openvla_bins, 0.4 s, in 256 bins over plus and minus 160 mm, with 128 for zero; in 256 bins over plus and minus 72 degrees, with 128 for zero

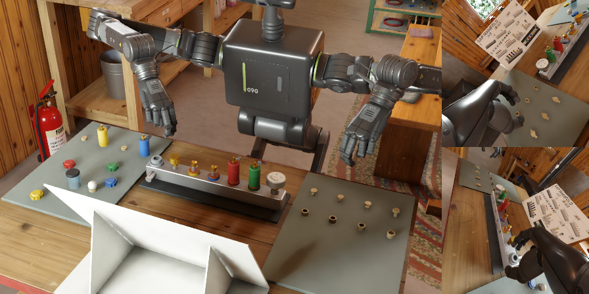R -152 -53 1450, 2 84 54, 47 47 -75, 42, tips 15 18 124, 23 75 125, 6 75 125, -10 40 66, -22 40 59. L 321 22 1287, 0 83 56, 70 -39 59, 29, tips 15 -25 124, 23 -68 125, 6 -69 125, -10 -40 66, -22 -39 60. Base. Camera 896, 0 -83 -56

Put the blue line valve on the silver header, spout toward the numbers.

84 123 162 129 128 129 113 128 128 128 128 128 128 128 128 128 128 128 128 128 128 128 128 128 128 128 128 128 76 128 128 128 128 128 128 128 128 128 128 128 128 128 128 128 128 128 128
